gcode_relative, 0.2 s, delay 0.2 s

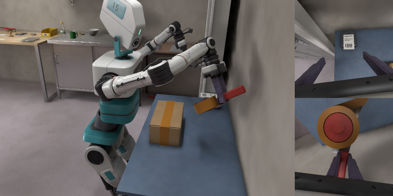R 583 -195 304, 38 -31 -87, 57 82 -5, 22. L 425 400 298, 46 4 -89, 9 -100 0, 128. Base. Camera 413 -1255 773, -15 90 -42, 99 17 1

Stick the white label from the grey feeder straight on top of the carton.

T1 G91 G1 X-4.3 Y-20.9 Z-16.4 A4.5 B3.2 C-5.2 S0.0
